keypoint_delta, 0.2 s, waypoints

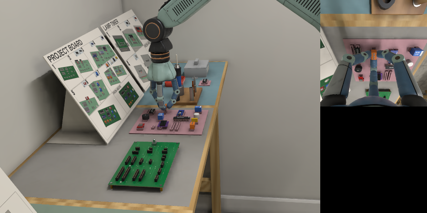R -24 468 1243, 0 100 0, 74 0 -67, 11, tips 0 -13 146, 13 8 147, -10 6 146. Camera 1354, -3 36 93, 100 8 0

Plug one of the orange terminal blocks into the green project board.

R500483500508500493492500507t500509496i490493494m507495496
